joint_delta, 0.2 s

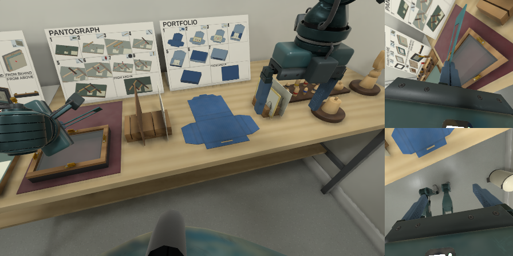R joints -33 133 45 114 -56 79 -132, 392 -234 256, 0 0 -100, 0 -100 0, 110. L joints 111 61 -125 130 33 -78 25, 489 303 155, 73 31 -61, -49 -40 -78, 1. Torso joints 341. Base. Camera 111 -8 489, 71 -7 -70, -10 -99 0

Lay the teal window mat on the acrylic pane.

R501500500500500500500500 L431581510538356531430499 B500500500
